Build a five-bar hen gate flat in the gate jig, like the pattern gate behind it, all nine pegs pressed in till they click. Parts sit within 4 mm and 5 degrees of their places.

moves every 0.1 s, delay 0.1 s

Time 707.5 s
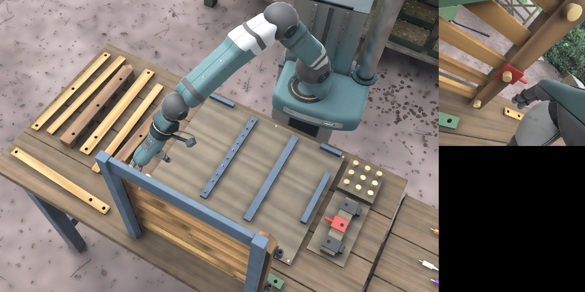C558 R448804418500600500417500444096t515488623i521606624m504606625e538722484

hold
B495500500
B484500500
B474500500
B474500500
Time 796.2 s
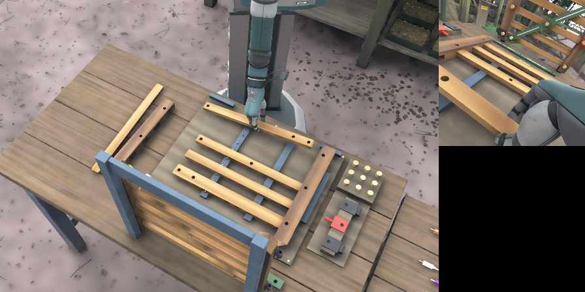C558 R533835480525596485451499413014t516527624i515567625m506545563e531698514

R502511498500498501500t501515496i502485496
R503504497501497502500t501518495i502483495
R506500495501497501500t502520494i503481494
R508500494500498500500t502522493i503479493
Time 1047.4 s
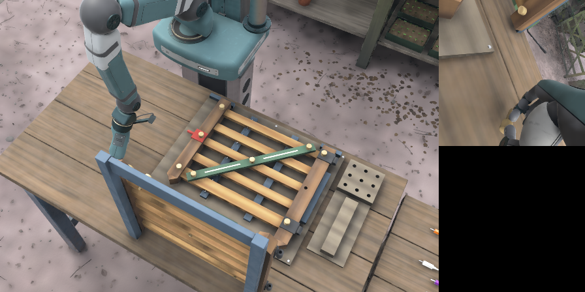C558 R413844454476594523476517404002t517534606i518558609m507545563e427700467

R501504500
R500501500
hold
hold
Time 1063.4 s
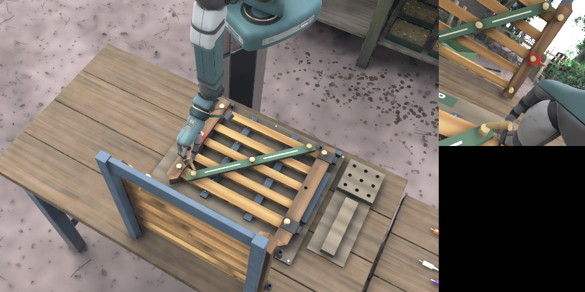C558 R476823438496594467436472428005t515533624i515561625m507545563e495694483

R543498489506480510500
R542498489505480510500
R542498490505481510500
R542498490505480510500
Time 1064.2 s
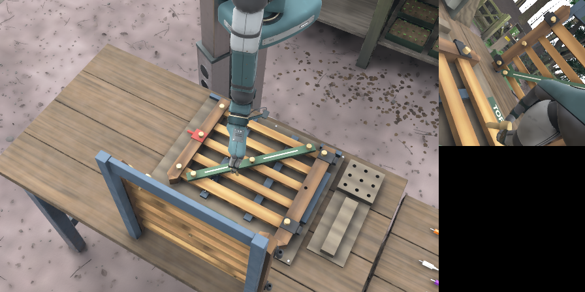C558 R511822430482595475497474404006t516532624i515561625m507545563e517691476

R543499490502480511500
R544500490501480510500
R544500491501480510500
R545500492501480511500
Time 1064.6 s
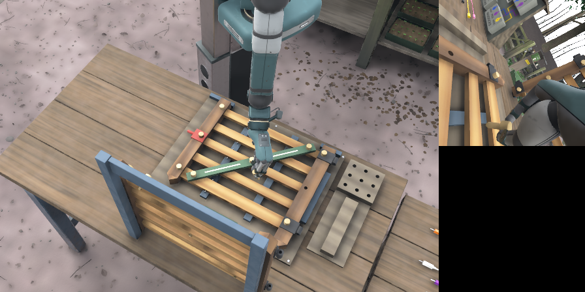C558 R526821426474592472526478406006t516532624i515561625m507545563e529690475

R545500493500480511500
R546501494500480511500
R547501494500480510500
R547501496499480510500
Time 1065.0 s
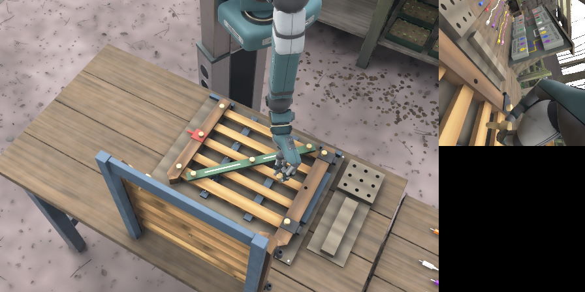C558 R547822422468587462559488421006t516532624i515561625m507545563e541690475

R545501498498481510500
R538501499498484508500
R529500499499488506500
R516500500499494503500
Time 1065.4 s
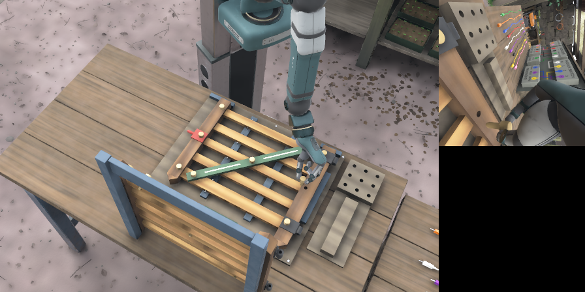C558 R564822420467581452579496439006t516532624i515561625m507545563e551691476

R507500501
R502500501
R500500500500500500500
R500500500
hold
R501504501501500500500
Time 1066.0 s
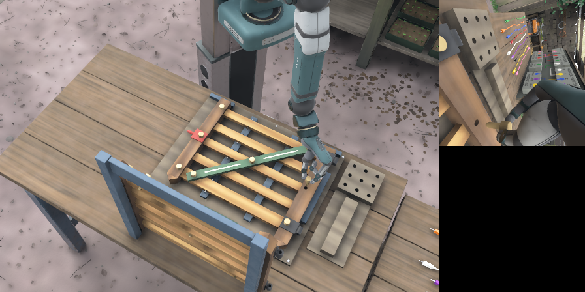C558 R567822420467580450581497442006t516532624i515561625m507545563e554692477

R501509501502499501500
R500511501
R500509501
R500505501
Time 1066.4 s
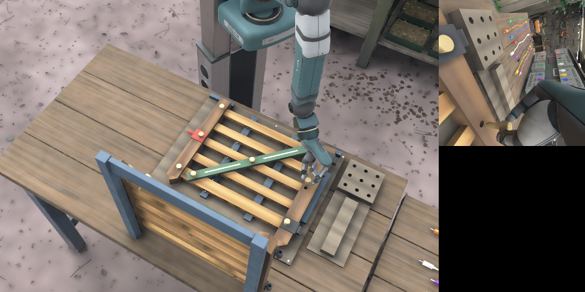C558 R567825420467581452582499442006t516532624i515561625m507545563e554694476

hold
hold
hold
R500502499
R500504499
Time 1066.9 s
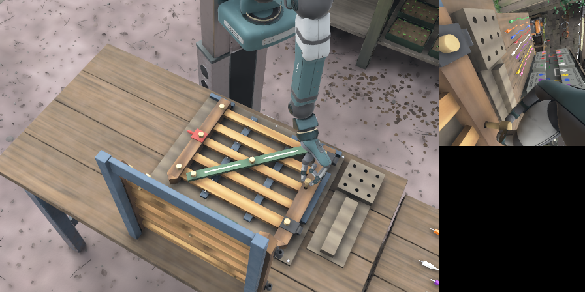C558 R567826421467581452582499442006t516532624i515561625m507545563e555695475

R500504499
R500504500
hold
R500501500
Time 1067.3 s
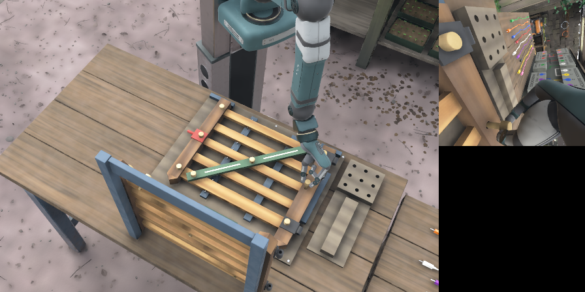C558 R567828420467581452582499442006t516532624i515561625m507545563e555696474

hold
hold
R500502500
R500504500
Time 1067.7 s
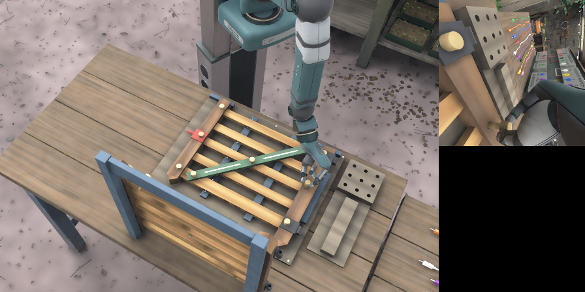C558 R567828420467581452582499442006t516532624i515561625m507545563e555697474

R499504501
R499503501
R500502500
hold
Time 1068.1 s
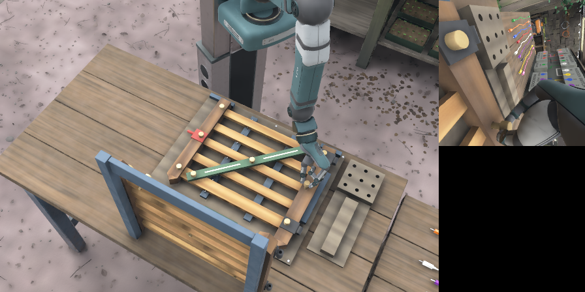C558 R567830420467581451582499442006t516532624i515561625m507545563e555698473

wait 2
Rt500504499i500496499
Rt499500500i500499500
Rt500498500i500502500
Rt500496500i500504500
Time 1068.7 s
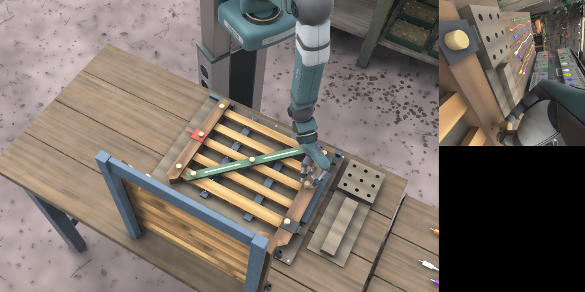C558 R567830420467581452582499442006t516532624i515561626m507545563e555698473

Rt500494500i500506500m500500502
Rm500498506
Rt500497500m500499504
Rm500499507
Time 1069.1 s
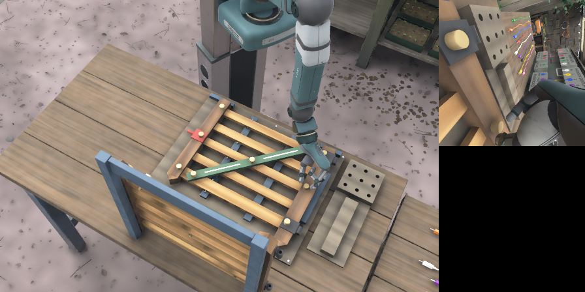C558 R567830420467581452582499442014t515527624i515567626m507545565e555698473

hold
Rm499500505
R500495500501501499500
R500486499501502498500m500500502
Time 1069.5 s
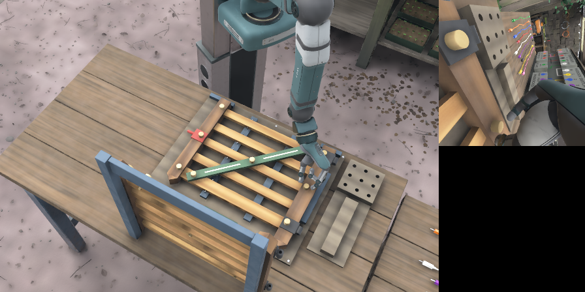C558 R567830420467581452582499442015t515526624i515568626m507544571e555698473

R500484498503504496500
R500490497505507494500
R500496494506510492500m500500501
R500498494507511491500
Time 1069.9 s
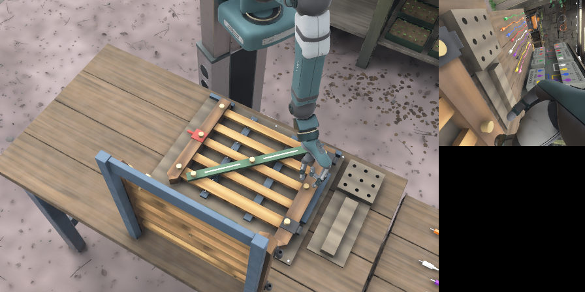C558 R567825420469585457578497437015t515526624i515568626m507544574e554693476

R500498494507511491500
R501498495506511491500
R500499495506511491500
R500499495506511491500
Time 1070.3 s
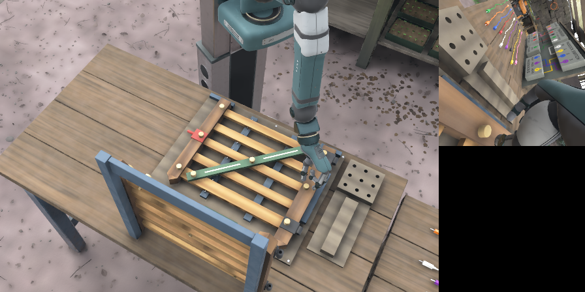C558 R568825418475592471565494425015t515526624i515568626m507543574e552692476

R500499495507511492500
R499499495507512492500
R499499495506512492500
R499499496506512492500
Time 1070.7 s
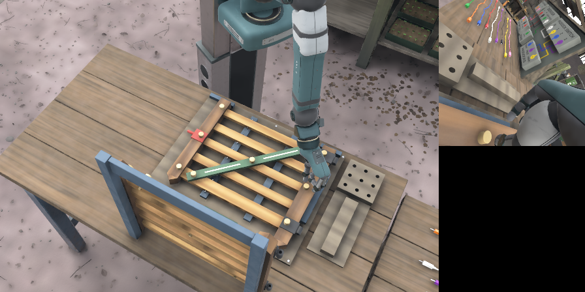C558 R568824416483597484551495414015t515526624i515568626m507543574e551691476

R499500496506512492500
R499500496505512492500
R499500496505511493500
R499500496505510494500
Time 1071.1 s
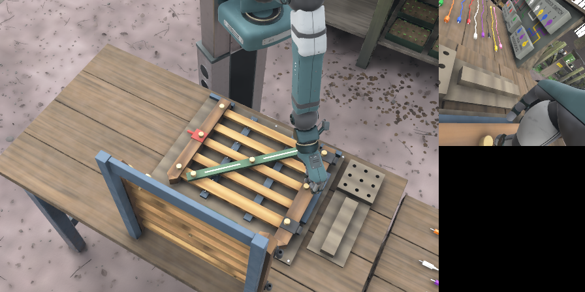C558 R568825415494600495533497406015t515526624i515568626m507543574e550691476

R499503498503507496500
R499506500501503498500
R500510500
R500513500
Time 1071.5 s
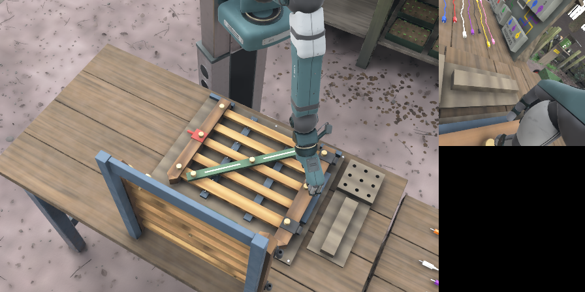C558 R568826414500600500523500403015t515526624i515568626m507543574e550692475

R500511500500500500500
hold
hold
hold
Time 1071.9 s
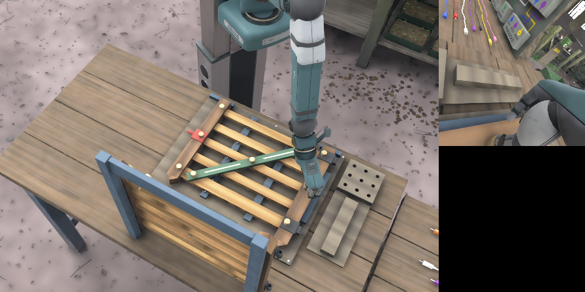C558 R568830414500600500523500403015t515526624i515568626m507543574e550696473

hold
R500505500
R500510500
R500513500t499501500
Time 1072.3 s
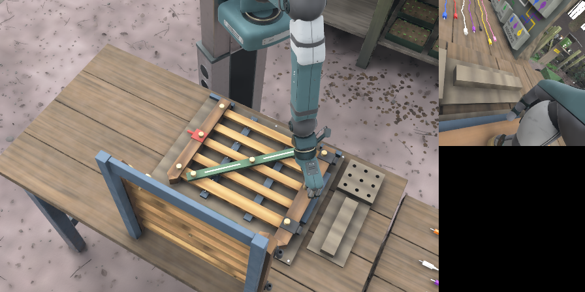C558 R568830414500600500523500403015t516525624i515568626m507543574e550696473

R499517500
R499517500
hold
R499517500
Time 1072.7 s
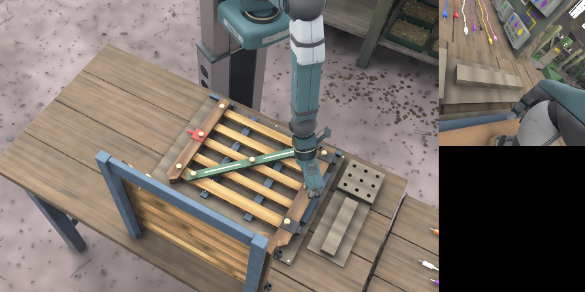C558 R568831414500600501523501403015t515525624i515568626m507543574e550697473

hold
R499515500t501494501i500507499
R499507500t501490502i500509500
R499496500t501489501
R499482501t501488501
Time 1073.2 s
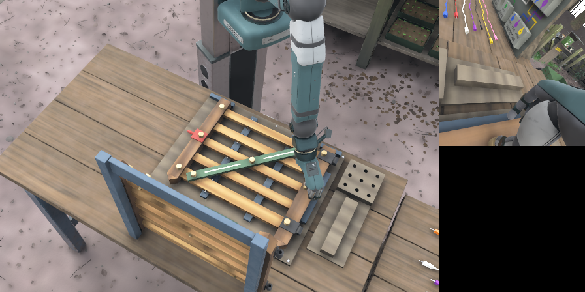C558 R568831414500600501523501403019t514524624i515573625m507543574e550696473

R499468501t501494500
R499464501t500500499
R499465500t500503500
R500471499
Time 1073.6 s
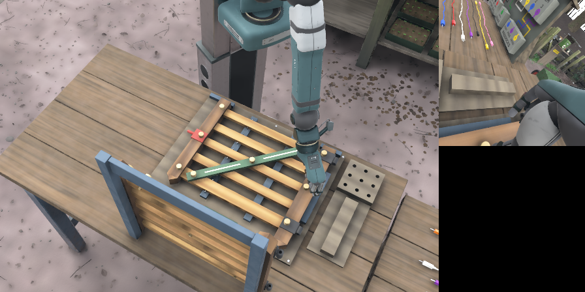C558 R568819414500600500523500403031t516514625i515577626m506543574e549688479

R500478500
R500488500
hold
hold
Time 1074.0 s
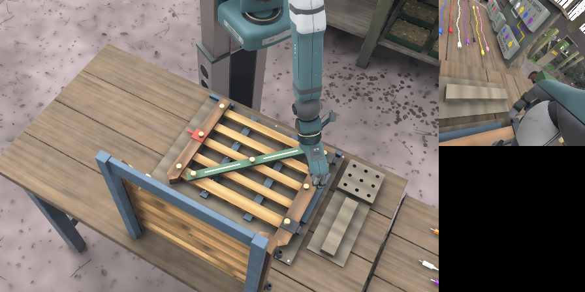C558 R568810414500600500523500403029t516517625i515577626m506543574e547681484

hold
hold
hold
hold
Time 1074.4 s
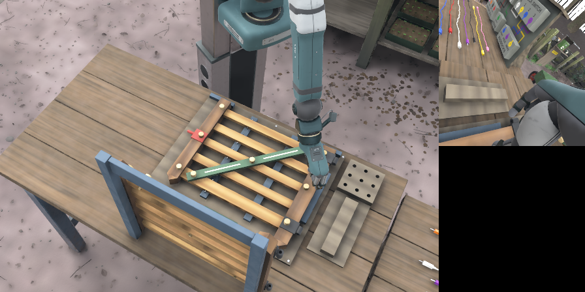C558 R568810414500600500523500403029t516517625i515577626m506543574e547681484

hold
hold
hold
hold
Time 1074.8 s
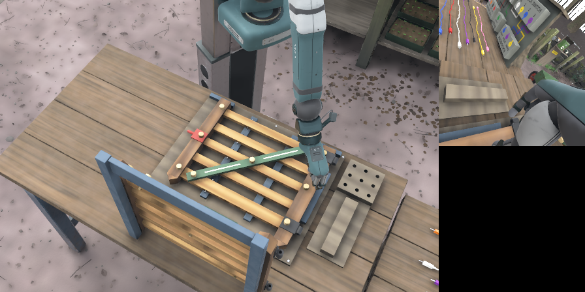C558 R568810414500600500523500403029t516517625i515577626m506543574e547681484

done
